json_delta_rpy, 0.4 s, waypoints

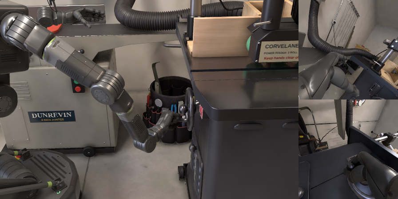R 549 -525 562, 87 -35 -36, 50 50 71, 0, tips 23 46 120, 16 55 126, 8 42 65, -10 38 59, -21 38 54. L 485 -63 944, 38 -87 -32, -92 -32 -22, 96, tips 15 12 123, 21 -106 124, 4 -106 125, -13 -107 122, -28 -104 102. Camera -405 -1277 1368, 62 61 -50, 69 -72 -2

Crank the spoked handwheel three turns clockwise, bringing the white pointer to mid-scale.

{"right": {"position": {"x": 30.8, "y": 34.3, "z": 43.8}, "rotation": {"roll": -0.3, "pitch": -0.1, "yaw": -0.3}, "grip": 0.01, "thumb": {"thumb_x": -6.2, "thumb_y": 12.8, "thumb_z": -6.4}, "index": {"index_x": 1.1, "index_y": -8.3, "index_z": -2.2}, "middle": {"middle_x": 0.4, "middle_y": 0.7, "middle_z": 1.2}, "ring": {"ring_x": -0.2, "ring_y": -0.1, "ring_z": -0.5}, "little": {"little_x": 0.6, "little_y": 0.0, "little_z": 0.4}}, "left": {"position": {"x": -0.7, "y": 0.0, "z": 0.1}, "rotation": {"roll": -0.1, "pitch": -0.1, "yaw": 0.0}}}
